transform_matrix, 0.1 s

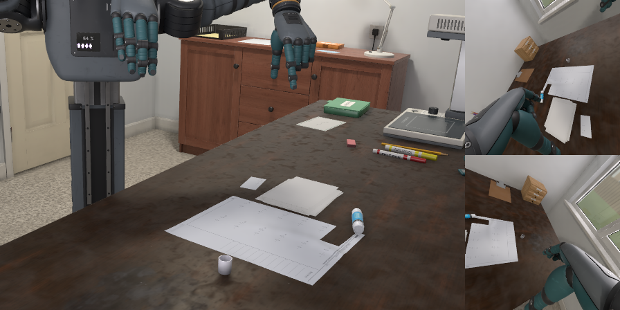R 379 59 270, 0 0 -100, 100 0 0, 96, tips 15 -12 123, 21 106 124, 4 106 125, -13 107 122, -28 104 102. L 298 356 230, 0 0 -100, -100 1 0, 69, tips 15 11 123, 15 -103 124, 6 -43 75, -10 -40 67, -21 -39 60. Camera 1354 -75 420, -91 28 -30, 28 96 6
right matrix: 0.000 1.000 -0.001 0.379 1.000 0.000 -0.002 0.059 -0.002 -0.001 -1.000 0.270; gripper: 0.096; thumb: 0.015 -0.012 0.123; index: 0.021 0.106 0.124; middle: 0.004 0.106 0.125; ring: -0.013 0.107 0.122; little: -0.028 0.104 0.102
left matrix: -0.011 -1.000 -0.002 0.298 -1.000 0.011 -0.003 0.356 0.003 0.002 -1.000 0.230; gripper: 0.069; thumb: 0.015 0.011 0.123; index: 0.015 -0.103 0.124; middle: 0.006 -0.043 0.075; ring: -0.010 -0.040 0.067; little: -0.021 -0.039 0.060

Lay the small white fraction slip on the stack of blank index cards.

right matrix: 0.000 1.000 -0.001 0.389 1.000 0.000 0.000 0.044 0.000 -0.001 -1.000 0.275
left matrix: -0.098 -0.995 0.001 0.296 -0.995 0.098 0.003 0.351 -0.003 -0.001 -1.000 0.204; gripper: 0.052; thumb: 0.015 -0.001 0.124; index: 0.015 -0.088 0.125; middle: 0.006 -0.043 0.074; ring: -0.010 -0.040 0.066; little: -0.022 -0.039 0.060
